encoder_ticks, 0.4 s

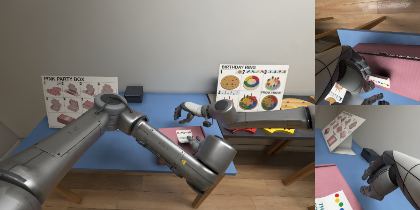R joints 67 65 -97 106 -27 -5 120, 612 -113 908, 11 38 -92, 71 62 34, 13, tips 16 36 134, 25 65 135, 7 65 136, -11 65 132. L joints 78 6 -91 118 34 -100 -9, 469 -148 930, 85 32 -42, 13 65 75, 15, tips 16 -35 134, 25 -66 135, 7 -67 135, -11 -67 131. Torso joints 722. Base. Head 0 41. Camera 140 -3 1428, 75 0 -66, 0 -100 0
2808,2788,946,3253,1744,1987,3417,13,16,36,134,25,65,135,7,65,136,-11,65,132,2932,2121,1012,3392,2440,910,1940,15,16,-35,134,25,-66,135,7,-67,135,-11,-67,131,722,0,0,2048,2049,2519

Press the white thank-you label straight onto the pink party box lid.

2871,2819,863,3315,1763,1962,3421,13,16,35,135,25,65,135,7,65,136,-11,65,132,2925,2117,1002,3388,2431,913,1945,15,16,-35,134,25,-67,135,7,-66,135,-11,-67,131,722,0,0,2048,2049,2519
